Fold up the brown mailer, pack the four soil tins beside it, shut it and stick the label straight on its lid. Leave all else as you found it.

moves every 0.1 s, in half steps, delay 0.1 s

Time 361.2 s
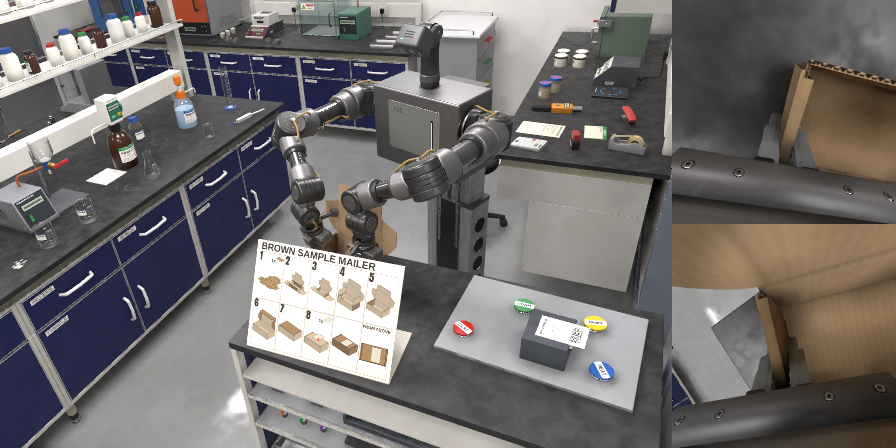C533 R466774631521594528567507426012e444676665 L499774589503600497432504573010e539673562

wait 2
R500502500503500503500
R501500499501500501500
R500498497500500500505
hold
R501498499
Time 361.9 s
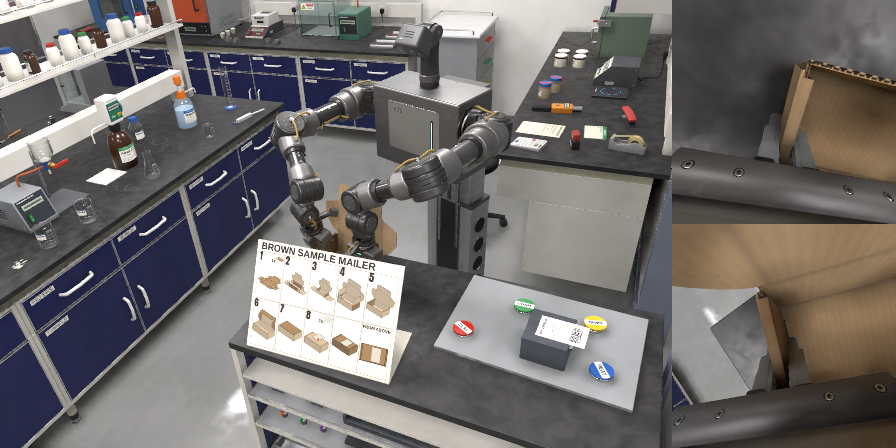C533 R466774631522594527567505426011e444676665 L499774589503600497432504573010e539673562

hold
R500500500
hold
R500500500501500499500
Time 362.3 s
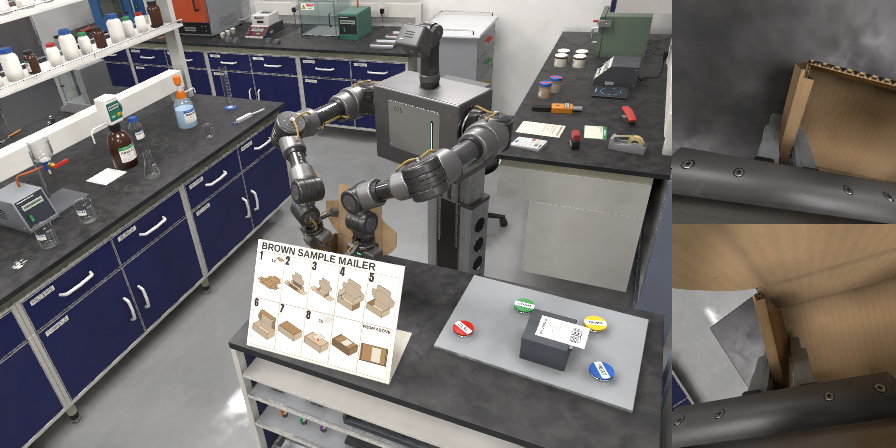C533 R466774631522594528567506426017e444676665 L499774589503600497432504573010e539673562

R501498501505500494500
R503498503510500490500
R503496503509498487500
R503496503509498487500
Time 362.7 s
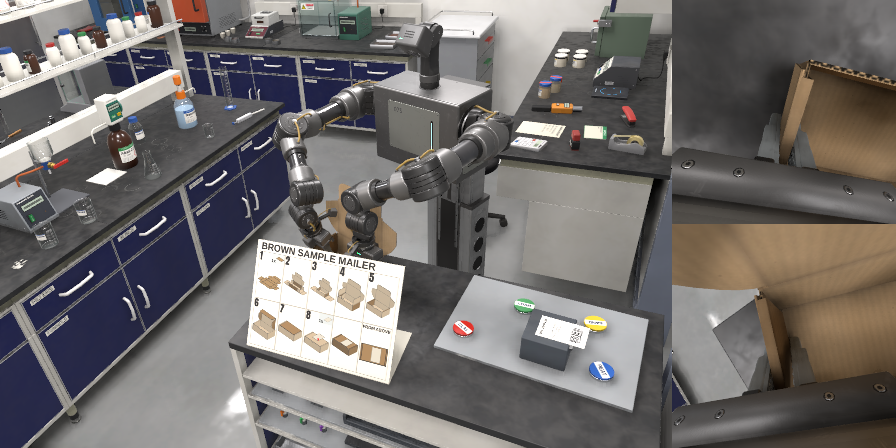C533 R467773631526591532568506427017e446677663 L499774589503600497432504573010e539673562

R503496503509500487500
R504496504509500487500
R502496504509500487500
R503496503509498487500
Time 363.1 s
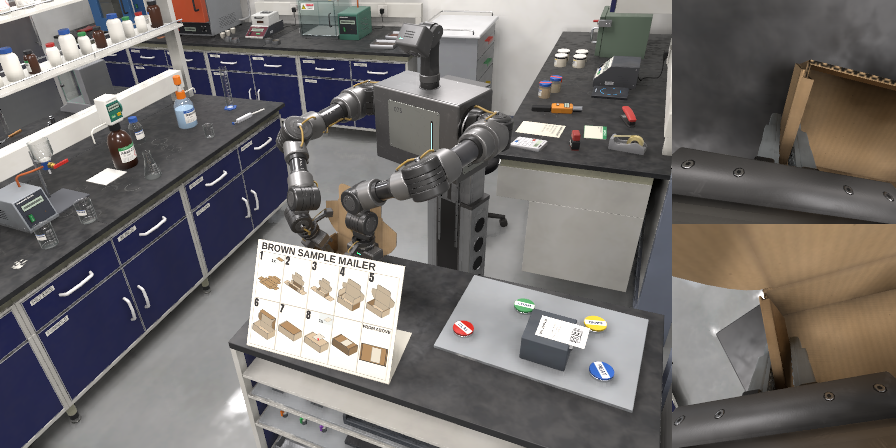C533 R467772632535586538568504427017e449678660 L499774589503600497432504573010e539673562

R503496503509498487500
R503496503511500488496
R500498503508500494500
R499500501506498500494
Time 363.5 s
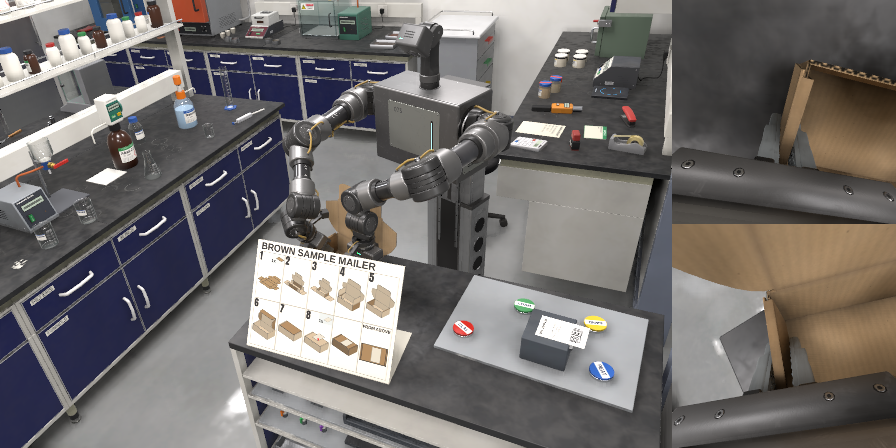C533 R468771633542580544569503428013e455681655 L499774589503600497432504573010e539673562

R499500501503496503500
R500500503503496503500
hold
hold
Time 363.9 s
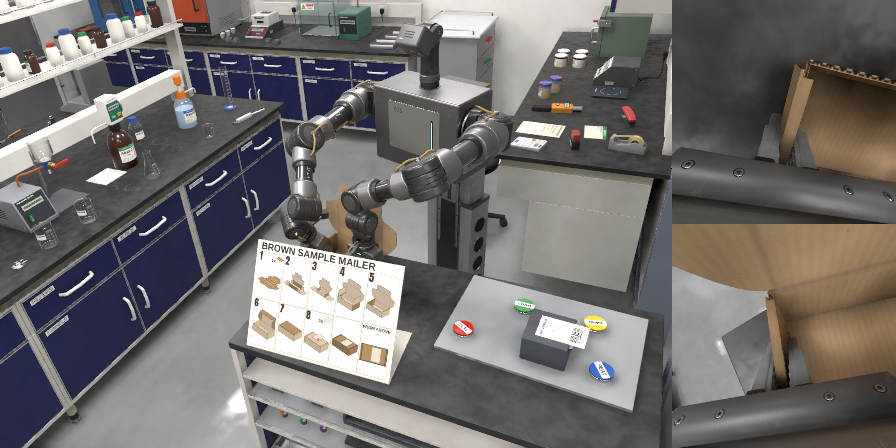C533 R468771633541579545570505429012e457681654 L499774589503600497432504573010e539673562

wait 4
R501502501
R500504503
R500506503
R500508503
R500510503
R500512503
R500514503
R502514504503496500500
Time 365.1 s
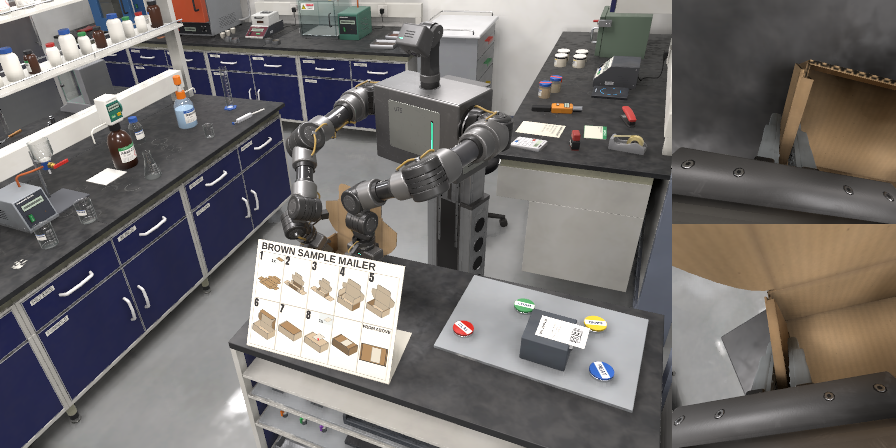C533 R468772633541580545570505428012e457681653 L499774589503600497432504573010e539673562

R502514504
R502514504
R502514504
R502514504
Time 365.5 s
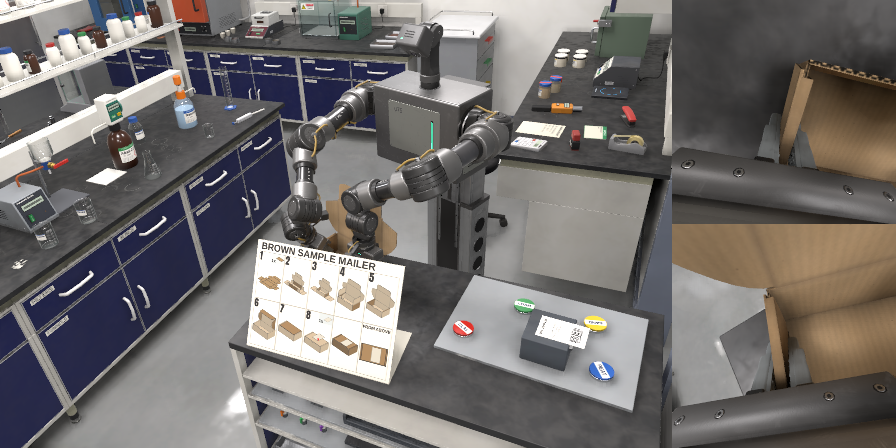C533 R468773633541579545570504429012e458682653 L499774589503600497432504573010e539673562

R502516504
R502516504
R502518504
R503518506506496500500
